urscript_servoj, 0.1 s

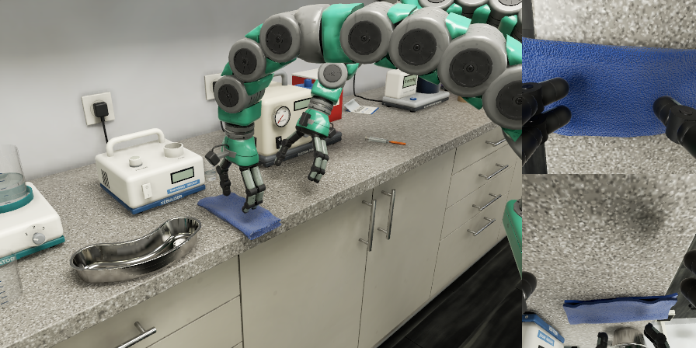R joints -23 8 24 22 -21 16 -142, 667 -80 58, 26 43 -87, -86 51 0, 110, tips 0 -64 146, 12 63 147, -12 63 147. L joints -13 16 3 11 -3 27 159, 749 102 53, 8 -4 -100, 87 -49 8, 62, tips 0 42 146, 12 -37 147, -12 -37 146. Camera 426 856 473, 31 -86 -41, -94 -33 -2
servoj([-0.3931, 0.1312, 0.4132, 0.3804, -0.3749, 0.2793, -2.4800]) # right
rq_move(32) # right
set_thumb([0.000, -0.064, 0.146]) # right
set_index([0.012, 0.063, 0.147]) # right
set_middle([-0.012, 0.063, 0.147]) # right
servoj([-0.2319, 0.2809, 0.0596, 0.1978, -0.0539, 0.4748, 2.7771]) # left
rq_move(129) # left
set_thumb([0.000, 0.042, 0.146]) # left
set_index([0.012, -0.037, 0.147]) # left
set_middle([-0.012, -0.037, 0.146]) # left

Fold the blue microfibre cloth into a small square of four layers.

servoj([-0.3923, 0.1311, 0.4125, 0.3809, -0.3751, 0.2788, -2.4789]) # right
servoj([-0.2193, 0.2301, 0.0810, 0.2722, -0.0532, 0.3938, 2.7473]) # left
rq_move(159) # left
set_thumb([0.000, 0.035, 0.146]) # left
set_index([0.012, -0.029, 0.147]) # left
set_middle([-0.012, -0.028, 0.146]) # left
